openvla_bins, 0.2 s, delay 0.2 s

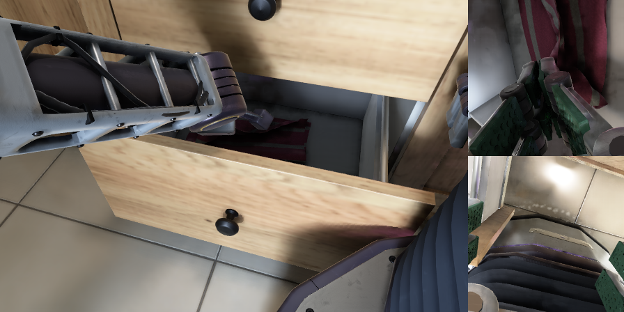R 298 -14 360, 3 66 75, 96 20 -21, 112. L -25 -73 629, 2 0 100, 2 100 0, 2. Camera 616, -2 -66 -75

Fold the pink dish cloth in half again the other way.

128 128 128 128 128 128 255 128 128 128 129 127 129 0
